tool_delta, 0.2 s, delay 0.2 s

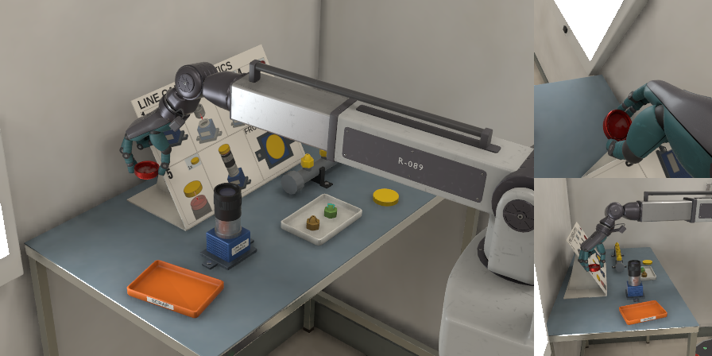R -241 909 1584, -1 100 1, -97 -1 23, 45, tips 15 15 122, 23 76 123, 6 74 123, -8 29 64, -17 31 57. Camera 1079, 0 51 86, 100 -1 0

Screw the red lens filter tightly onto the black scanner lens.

R507449486501501470485t500514497i499493499m500493498r500500499l501500501
